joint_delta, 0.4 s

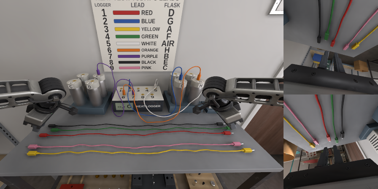R joints 107 55 -115 108 -107 105 -37, 424 -378 862, -1 -60 -80, 100 -5 2, 18. L joints 106 54 -116 103 -110 102 -43, 447 392 861, 2 60 -80, -100 0 -3, 18. Torso joints 297. Base. Head -3 31. Camera 130 -4 1193, 85 -4 -52, -4 -100 0

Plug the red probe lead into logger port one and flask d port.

R479485481493474497497500 L480482482496477501500500 B500500500 E501500
